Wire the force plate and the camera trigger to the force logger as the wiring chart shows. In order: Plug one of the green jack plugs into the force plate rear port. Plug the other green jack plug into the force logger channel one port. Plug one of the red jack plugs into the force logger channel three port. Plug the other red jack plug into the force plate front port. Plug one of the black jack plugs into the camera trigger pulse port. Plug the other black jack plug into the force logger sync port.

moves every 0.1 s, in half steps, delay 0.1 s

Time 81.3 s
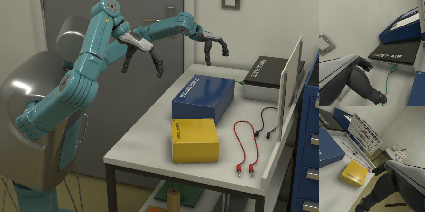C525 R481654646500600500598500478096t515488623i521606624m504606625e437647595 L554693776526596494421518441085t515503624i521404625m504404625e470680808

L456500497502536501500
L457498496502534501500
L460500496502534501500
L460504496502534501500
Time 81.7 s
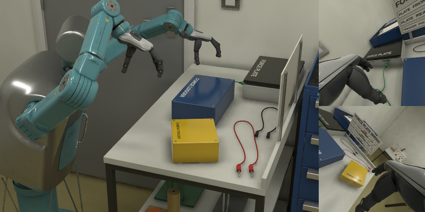C525 R481654646500600500598500478096t515488623i521606624m504606625e437647595 L544692775523597489408518466085t515503624i521404625m504404625e459683816

L460506496503534500500
L459506493501534498500
L462508490501534498500
L462508487501534498500
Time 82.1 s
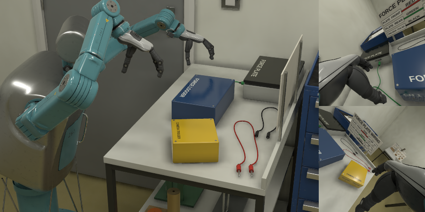C525 R481654646500600500598500478096t515488623i521606624m504606625e437647595 L536693774521597486403519488085t515503624i521404625m504404625e453686820

L460508486501534498500
L460510486501534498500
L463512485501534498500
L464512484501534498500
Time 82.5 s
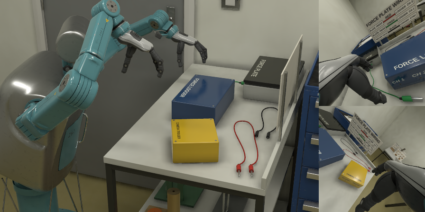C525 R481654646500600500598500478096t515488623i521606624m504606625e437647595 L528695771519597482403521512085t515503624i521404625m504404625e445688823

L463512483503534497500
L463512483503534497500
L463512483500534497500
L467510484500532497500
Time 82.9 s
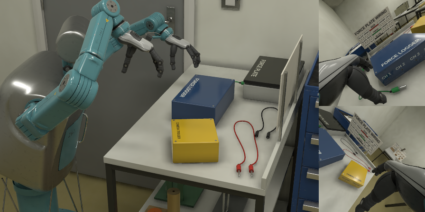C525 R481654646500600500598500478096t515488623i521606624m504606625e437647595 L519698767516597479411523539085t515503624i521404625m504404625e438691826

L473508489501524498500
L484506492500514500500
L493504497500506500500
hold
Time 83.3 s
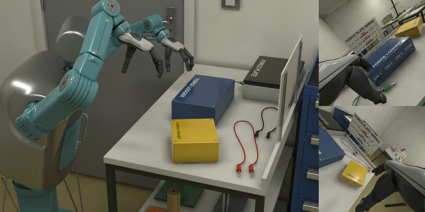C525 R481654646500600500598500478096t515488623i521606624m504606625e437647595 L514699764514596477417524551085t515503624i521404625m504404625e436692826

L500500500
hold
hold
L496502502505498507500t500505500i500494500m500494500
L492504501510496513500t500509499i500491499m500490500
